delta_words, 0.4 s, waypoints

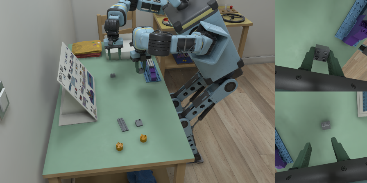R -151 768 1469, 1 100 0, -99 1 -14, 49. L 8 779 1334, -1 100 -1, 93 1 36, 30. Base. Camera 893, -1 57 82, 100 1 0

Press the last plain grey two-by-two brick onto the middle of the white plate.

R left 8 up 1 near 2 tipaway 0 L right 49 up 17 away 131 cw 8 close 30 B500500500
